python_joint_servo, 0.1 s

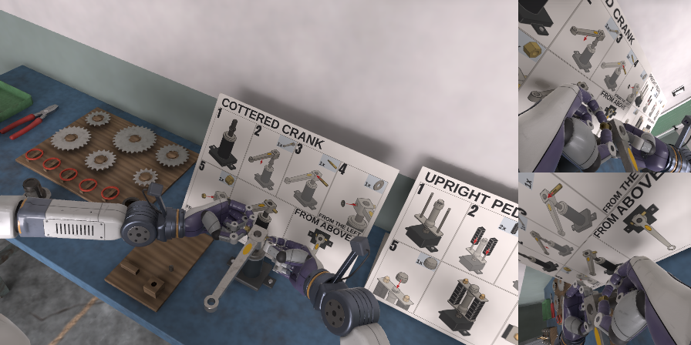R joints 42 44 -50 106 81 -36 100, 565 -34 125, -2 100 0, 77 1 -64, 0, tips 17 35 106, 19 55 108, 6 45 62, -10 43 56, -22 42 51. L joints 53 45 -75 103 76 5 77, 567 -1 126, -3 -100 -2, -100 3 2, 3, tips 17 -33 107, 19 -58 108, 7 -44 64, -10 -41 56, -22 -40 52. Torso joints 631. Base. Camera 109 -196 775, 66 28 -70, 48 -87 10
right.servo_j([0.740, 0.771, -0.874, 1.853, 1.422, -0.627, 1.750])
right.gripper.move(0.000)
right.move_thumb(0.017, 0.035, 0.106)
right.move_index(0.019, 0.055, 0.108)
right.move_middle(0.006, 0.045, 0.062)
right.move_ring(-0.010, 0.043, 0.056)
right.move_little(-0.022, 0.042, 0.051)
left.servo_j([0.919, 0.779, -1.311, 1.791, 1.323, 0.084, 1.338])
left.gripper.move(0.003)
left.move_thumb(0.017, -0.033, 0.107)
left.move_index(0.019, -0.058, 0.108)
left.move_middle(0.007, -0.044, 0.064)
left.move_ring(-0.010, -0.041, 0.056)
left.move_little(-0.022, -0.040, 0.052)
torso.move(0.631)
base.move(0.000, 0.000, 0.000)

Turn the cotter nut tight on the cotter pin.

right.servo_j([0.741, 0.772, -0.874, 1.856, 1.422, -0.629, 1.753])
right.move_thumb(0.018, 0.040, 0.103)
right.move_index(0.020, 0.049, 0.105)
right.move_middle(0.006, 0.045, 0.063)
right.move_ring(-0.010, 0.042, 0.056)
right.move_little(-0.021, 0.041, 0.052)
left.servo_j([0.765, 0.739, -1.058, 1.829, 1.262, -0.189, 1.451])
left.gripper.move(0.008)
left.move_thumb(0.018, -0.030, 0.107)
left.move_index(0.018, -0.061, 0.107)
torso.move(0.630)
